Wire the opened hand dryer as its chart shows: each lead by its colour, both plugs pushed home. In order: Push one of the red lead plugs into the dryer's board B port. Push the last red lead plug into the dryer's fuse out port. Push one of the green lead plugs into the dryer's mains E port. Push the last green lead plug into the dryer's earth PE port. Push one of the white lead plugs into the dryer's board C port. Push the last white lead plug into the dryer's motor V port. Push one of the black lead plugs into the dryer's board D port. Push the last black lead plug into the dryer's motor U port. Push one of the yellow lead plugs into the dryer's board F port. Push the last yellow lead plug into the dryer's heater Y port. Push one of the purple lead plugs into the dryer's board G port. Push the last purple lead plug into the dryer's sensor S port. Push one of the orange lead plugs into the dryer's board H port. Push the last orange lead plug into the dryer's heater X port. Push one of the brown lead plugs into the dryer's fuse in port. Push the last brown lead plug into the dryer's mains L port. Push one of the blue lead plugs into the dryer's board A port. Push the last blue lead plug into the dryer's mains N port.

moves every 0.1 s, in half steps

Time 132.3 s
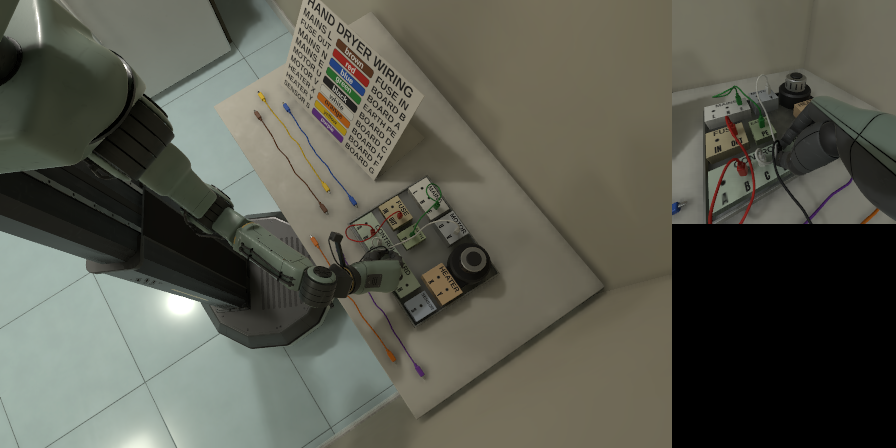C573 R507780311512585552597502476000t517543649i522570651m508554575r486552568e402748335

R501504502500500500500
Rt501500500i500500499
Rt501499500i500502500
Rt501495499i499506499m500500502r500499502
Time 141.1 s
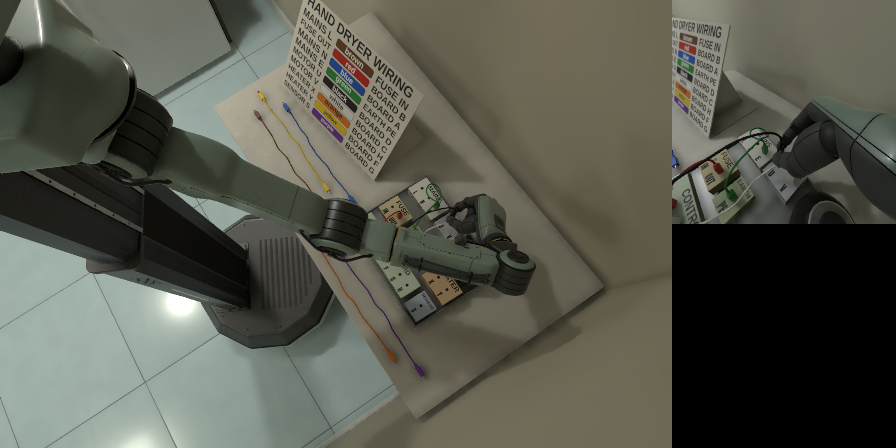C573 R549766331453584525548501588000t521544648i523568650m508554576r486552568e483711311

R497542502
R498526501
R500510500500500500500
hold
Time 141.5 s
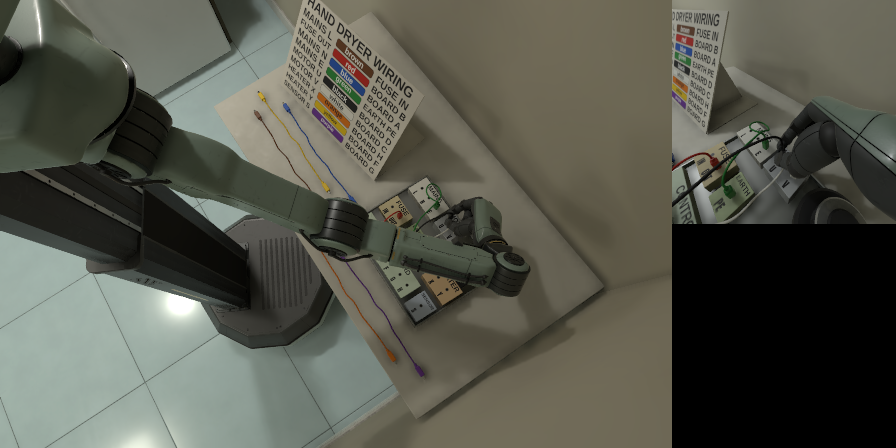C573 R549771331453584526548501588000t518544648i523568650m508554576r486552568e483711310

hold
hold
hold
hold
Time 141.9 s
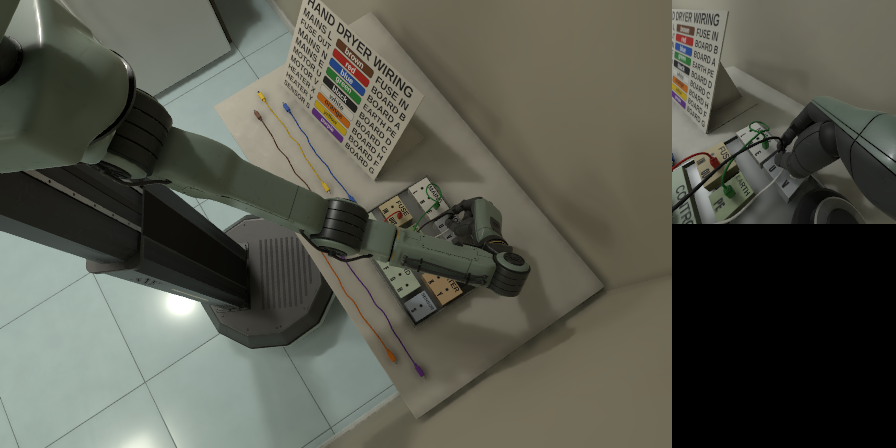C573 R549771331453584526548501588000t518544647i523568650m508554576r486552568e483711310

R499504498499500498500
R498508497498500497500
R496510498
R497512499
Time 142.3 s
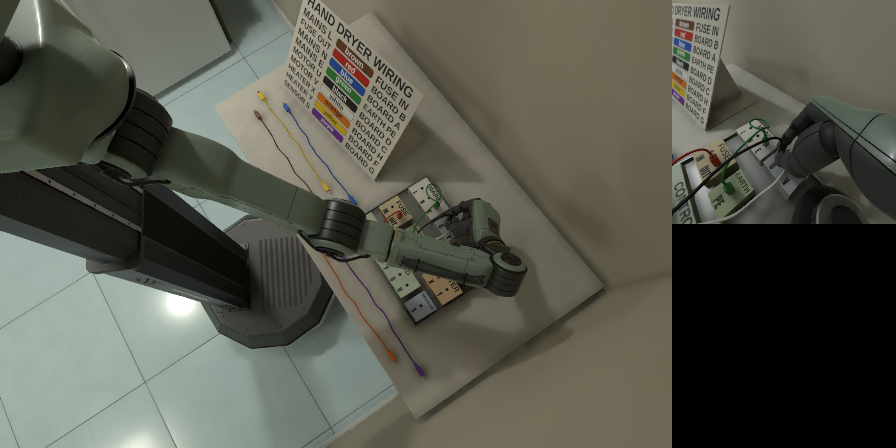C573 R549772331454585525548501588000t517545647i523568650m508554576r486552568e482713311

R500512500
R500510500
R499510498
R497510499
